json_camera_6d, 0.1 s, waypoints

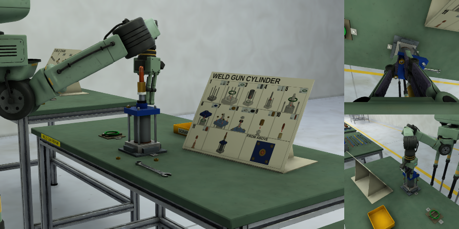R -90 -52 1725, -2 100 2, 77 3 -64, 13. Base. Camera 408, 0 -99 -17
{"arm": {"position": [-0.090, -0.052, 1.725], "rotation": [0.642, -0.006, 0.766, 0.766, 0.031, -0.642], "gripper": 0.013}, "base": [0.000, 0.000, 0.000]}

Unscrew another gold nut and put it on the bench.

{"arm": {"position": [-0.091, -0.053, 1.725], "rotation": [0.543, -0.005, 0.840, 0.840, 0.029, -0.543], "gripper": 0.010}, "base": [0.000, 0.000, 0.000]}
